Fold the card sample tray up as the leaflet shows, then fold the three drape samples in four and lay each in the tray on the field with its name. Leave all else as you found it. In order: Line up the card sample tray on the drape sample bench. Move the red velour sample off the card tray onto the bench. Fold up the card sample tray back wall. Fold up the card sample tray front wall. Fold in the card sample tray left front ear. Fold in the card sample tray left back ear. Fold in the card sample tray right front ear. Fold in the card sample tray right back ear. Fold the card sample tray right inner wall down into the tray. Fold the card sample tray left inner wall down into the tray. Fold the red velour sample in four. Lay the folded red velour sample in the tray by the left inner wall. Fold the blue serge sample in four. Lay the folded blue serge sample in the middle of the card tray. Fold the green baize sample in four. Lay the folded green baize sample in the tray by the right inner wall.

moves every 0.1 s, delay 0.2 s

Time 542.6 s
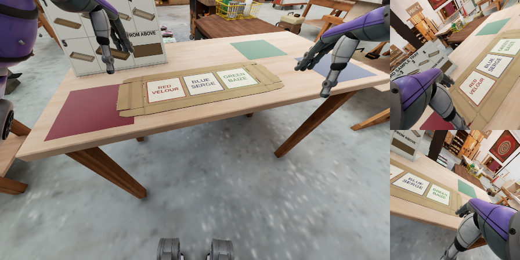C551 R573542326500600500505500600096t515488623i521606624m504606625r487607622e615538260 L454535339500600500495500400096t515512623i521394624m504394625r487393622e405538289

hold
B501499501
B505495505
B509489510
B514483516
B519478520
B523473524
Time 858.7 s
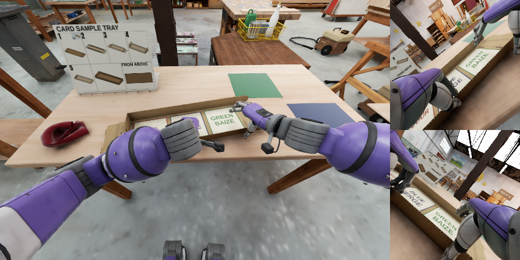C551 R544594334483591538463458583096t515489623i521604625m504605625r488605622e620543250 L499599320500599511495511401000t516460624i521446626m504449625r488453620e428582279

R514500479 L500500500500507500500
R519500487 L500500500499507500500
R524500496 L500500501499507500500
R527500501 L500500501500506500500
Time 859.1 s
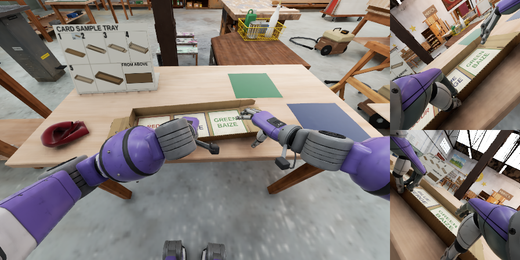C551 R550593323483591539463458583096t515489623i521604625m504605625r488605622e624539238 L499599320501599511485511402000t516460624i521446626m504449625r488453620e424581279

R527501501 L500500500500506499500
R526501501 L500500499500507500500
R524501501 L500500500500507500500t497471485r501503499e491493500
R515501501
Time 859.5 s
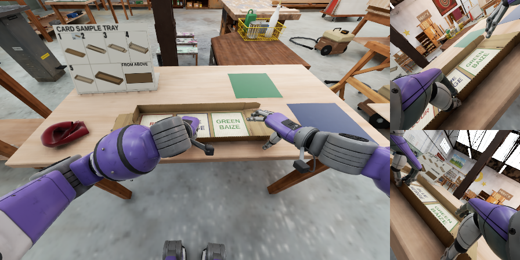C551 R561594323483591538463458583096t515489623i521604625m504605625r488605622e625534232 L499599320503599510476510404000t516460624i521446626m504449625r488453620e421580278

R506501500
L500500499
hold
L500500500
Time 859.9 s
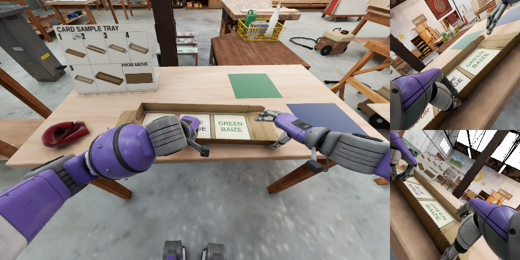C551 R566594324483591538463458583096t515489623i521604625m504605625r488605622e626533230 L499599320503599510471511405000t516460624i521446626m504449625r488454620e420579279

L500502501
L500504501
L500505500
L500506500
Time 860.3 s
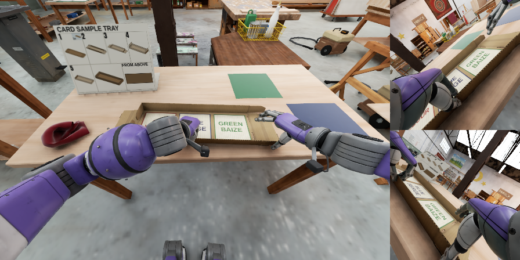C551 R566594323483591538463458583096t515489623i521604625m504605625r488605622e626533230 L499599320503599510471511405000t516460624i521446626m504449625r488454620e420579279

L500507500t496471485m500502499
hold
hold
R505500509500502500500
R510500516500503500500
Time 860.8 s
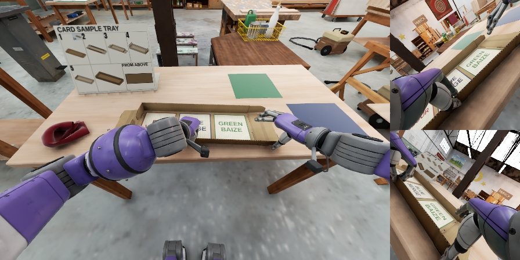C551 R566594324483591538463458583096t515489623i521604625m504605625r488605622e626533230 L499600321503599511471512405000t516460624i521447626m504449624r488454620e419579278

R508500522500503500500
R502500523 L500506500
R496501523
R494501521
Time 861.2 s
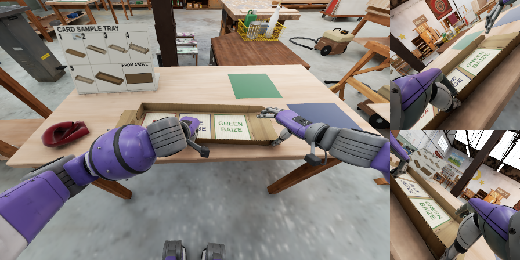C551 R569594330484591539466458584096t515489623i521604625m504605625r488605622e625535235 L499600321503599511471512405000t516460624i521447626m504449624r488454620e419579278

R495500514t500501500
hold
Rt500502500
Lm500501500r501503498
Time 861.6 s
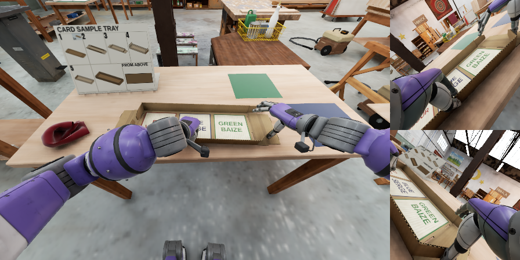C551 R567594336484591539466458584096t515489623i521604625m504605625r488605622e624537239 L499600320503599511471511405000t516460624i521447625m504449624r488454620e420579278

hold
hold
R493501508
R487501515t499502500
